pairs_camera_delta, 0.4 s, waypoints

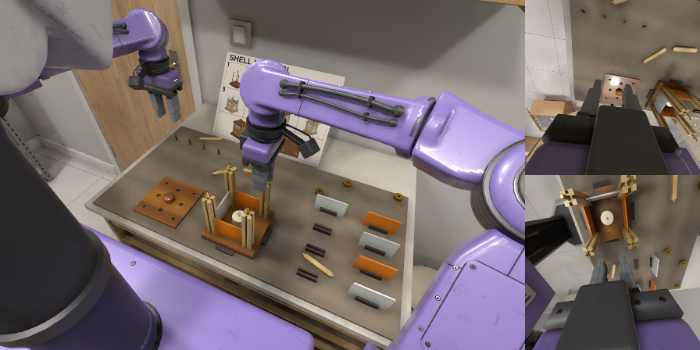R 1 11 561, -4 70 71, 41 -64 65, 24. L -260 -168 727, -4 70 71, 92 31 -26, 40. Base. Camera 626, 3 -70 -71

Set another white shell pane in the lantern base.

R: position x=+135 y=+18 z=+87 rotation rx=+0.0 ry=+0.2 rz=-0.1 | L: position x=+0 y=+0 z=+0 | base forward=+0 left=+0 turn_left=+0.0
